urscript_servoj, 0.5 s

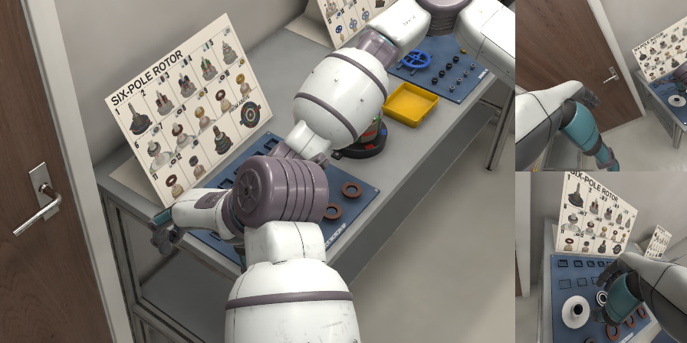R joints 134 17 -118 104 74 -89 133, 718 -10 115, -1 -1 -100, 67 -74 0, 47, tips 21 24 153, 34 92 155, 9 92 155. L joints 122 74 -58 122 -96 95 -135, 585 357 437, 0 0 -100, -100 0 0, 119, tips 21 14 152, 30 -130 154, 6 -130 154. Torso joints 449. Camera 219 851 1242, 36 -60 -72, -86 -51 0
servoj([2.3441, 0.3049, -2.0670, 1.8146, 1.2973, -1.5618, 2.3274]) # right
rq_move(154) # right
set_thumb([0.021, 0.024, 0.153]) # right
set_index([0.034, 0.092, 0.155]) # right
set_middle([0.009, 0.092, 0.155]) # right
servoj([2.1299, 1.3000, -1.0185, 2.1325, -1.6771, 1.6657, -2.3538]) # left
rq_move(0) # left
set_thumb([0.021, 0.014, 0.152]) # left
set_index([0.030, -0.130, 0.154]) # left
set_middle([0.006, -0.130, 0.154]) # left
set_torso([0.449])

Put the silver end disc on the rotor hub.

servoj([2.2836, 0.2681, -2.1112, 1.8110, 1.1853, -1.4648, 2.3091]) # right
rq_move(149) # right
set_thumb([0.021, 0.023, 0.153]) # right
set_index([0.034, 0.093, 0.155]) # right
set_middle([0.009, 0.093, 0.155]) # right
servoj([2.1357, 1.3044, -1.0279, 2.1339, -1.6748, 1.6596, -2.3538]) # left
